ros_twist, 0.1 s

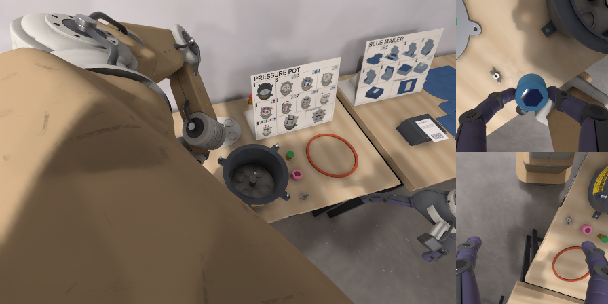R 398 -93 348, 0 0 -100, 0 100 0, 126, tips 0 -74 146, 0 74 147. L 95 279 186, 0 -2 -100, 56 -83 2, 36, tips 0 26 146, 0 -26 146. Base. Head 55 60. Camera 53 57 804, 29 41 -87, 82 -57 0

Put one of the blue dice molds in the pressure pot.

right_twist: {linear: {x: 0.004, y: 0.000, z: -0.001}, angular: {x: 0.00, y: 0.00, z: 0.00}}
right_gripper: {position: 0.126}
right_thumb: {thumb_x: 0.000, thumb_y: 0.000, thumb_z: 0.000}
right_index: {index_x: 0.000, index_y: 0.000, index_z: 0.000}
left_twist: {linear: {x: 0.188, y: -0.063, z: 0.033}, angular: {x: 0.05, y: -0.01, z: -0.18}}
left_gripper: {position: 0.021}
left_thumb: {thumb_x: 0.000, thumb_y: 0.000, thumb_z: 0.000}
left_index: {index_x: 0.000, index_y: 0.000, index_z: 0.000}
cmd_vel: {linear: {x: 0.000, y: 0.000}, angular: {z: 0.00}}
head: {pan: 0.00, tilt: 0.00}
